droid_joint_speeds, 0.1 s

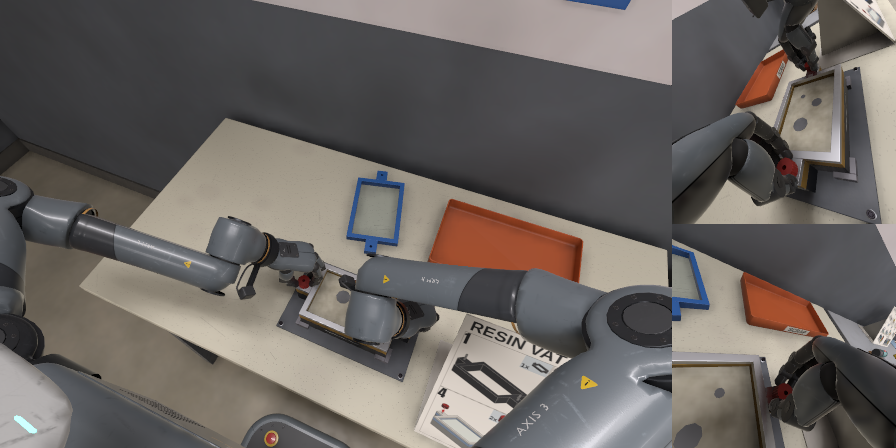R joints 95 56 -115 120 -126 76 -44, 443 -172 941, 0 0 -100, 75 -66 0, 17, tips 18 29 123, 25 62 124, 6 64 124, -14 42 56. L joints 55 69 -87 131 35 -38 42, 444 63 943, -1 1 -100, -61 79 1, 18, tips 16 -30 123, 25 -64 125, 6 -64 124, -13 -42 57. Torso joints 748. Base. Camera 156 -164 1699, 50 24 -83, 39 -92 -3

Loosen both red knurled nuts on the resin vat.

[0.26, 0.51, -0.46, 0.38, -0.92, -1.16, -1.20, 0.97, 0.000, 0.000, 0.000, 0.000, 0.000, 0.000, 0.000, 0.000, 0.000, 0.000, 0.000, 0.000, -0.53, -0.54, 0.33, 0.05, -0.93, -1.59, 1.78, 0.97, 0.000, 0.000, 0.000, 0.000, 0.000, 0.000, 0.000, 0.000, 0.000, 0.000, 0.000, 0.000, 0.001, 0.000, 0.000, 0.00]
